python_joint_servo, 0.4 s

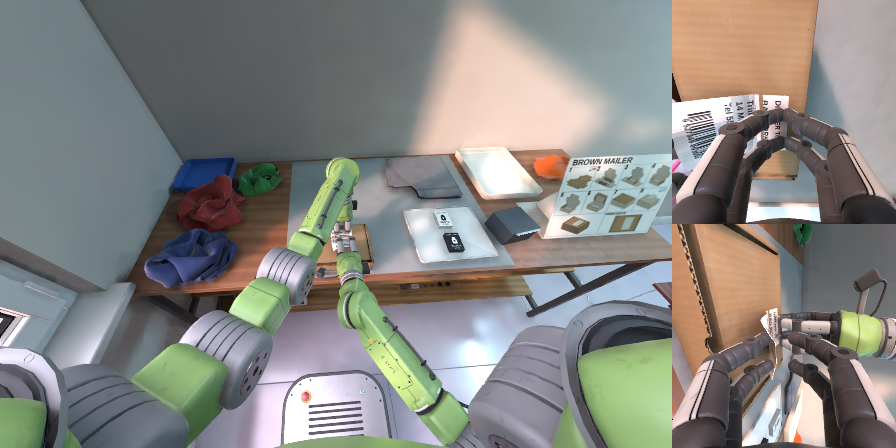R joints -35 -47 50 96 120 52 -143, 501 -60 124, 93 3 -37, 37 1 93, 18, tips 18 -22 148, 18 13 146, -18 12 146, -18 -21 148. L joints -26 38 22 42 45 -128 -106, 596 -58 84, 1 0 -100, 100 3 1, 0, tips 18 4 146, 18 -6 146, -18 -4 146, -18 6 146. Torso joints 701. Base. Head -4 52. Camera 105 -6 741, 61 -4 -79, -7 -100 0
right.servo_j([-0.606, -0.819, 0.873, 1.669, 2.097, 0.906, -2.503])
right.gripper.move(0.018)
right.move_thumb(0.018, -0.022, 0.148)
right.move_index(0.018, 0.013, 0.146)
right.move_middle(-0.018, 0.012, 0.146)
right.move_ring(-0.018, -0.021, 0.148)
left.servo_j([-0.461, 0.671, 0.388, 0.730, 0.790, -2.231, -1.858])
left.gripper.move(0.000)
left.move_thumb(0.018, 0.004, 0.146)
left.move_index(0.018, -0.006, 0.146)
left.move_middle(-0.018, -0.004, 0.146)
left.move_ring(-0.018, 0.006, 0.146)
torso.move(0.701)
base.move(0.000, 0.000, 0.000)
head.move(-0.071, 0.907)

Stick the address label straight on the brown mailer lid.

right.servo_j([-0.611, -0.831, 0.879, 1.681, 2.098, 0.916, -2.509])
right.gripper.move(0.015)
right.move_thumb(0.018, -0.017, 0.147)
right.move_middle(-0.018, 0.013, 0.146)
right.move_ring(-0.018, -0.018, 0.146)
left.servo_j([-0.459, 0.674, 0.362, 0.726, 0.772, -2.199, -1.878])
left.move_thumb(0.018, -0.017, 0.133)
left.move_index(0.018, 0.025, 0.127)
left.move_middle(-0.018, 0.026, 0.126)
left.move_ring(-0.018, -0.024, 0.127)
head.move(-0.072, 0.907)
